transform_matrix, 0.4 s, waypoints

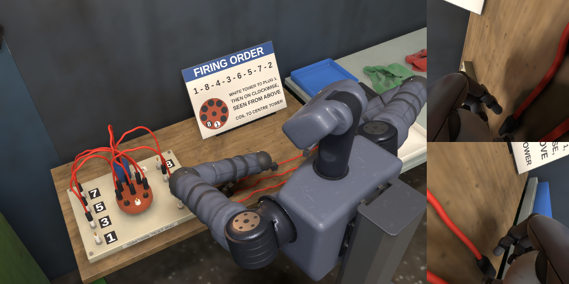R 395 -472 29, -11 -56 -82, 98 -20 1, 16, tips 16 25 124, 16 69 125, 6 43 74, -10 40 66, -21 39 59. L 494 -16 27, 12 56 -82, -98 20 -1, 16, tips 16 -25 124, 15 -69 126, 6 -44 74, -10 -41 66, -22 -39 59. Base. Camera -308 571 1218, 59 -41 -70, -62 -78 -6
right matrix: 0.165 0.980 -0.109 0.395 0.803 -0.198 -0.562 -0.472 -0.573 0.005 -0.820 0.029; gripper: 0.016; thumb: 0.016 0.025 0.124; index: 0.016 0.069 0.125; middle: 0.006 0.043 0.074; ring: -0.010 0.040 0.066; little: -0.021 0.039 0.059
left matrix: -0.165 -0.979 0.122 0.494 -0.802 0.205 0.561 -0.016 -0.574 -0.006 -0.819 0.027; gripper: 0.016; thumb: 0.016 -0.025 0.124; index: 0.015 -0.069 0.126; middle: 0.006 -0.044 0.074; ring: -0.010 -0.041 0.066; little: -0.022 -0.039 0.059
base: 0.000 0.000 0.000

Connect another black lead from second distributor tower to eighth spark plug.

right matrix: 0.172 0.978 -0.114 0.394 0.802 -0.206 -0.561 -0.471 -0.573 0.005 -0.820 0.013; index: 0.015 0.069 0.125; middle: 0.006 0.043 0.075
left matrix: -0.166 -0.978 0.122 0.492 -0.802 0.206 0.561 -0.017 -0.574 -0.005 -0.819 0.013; little: -0.021 -0.040 0.059
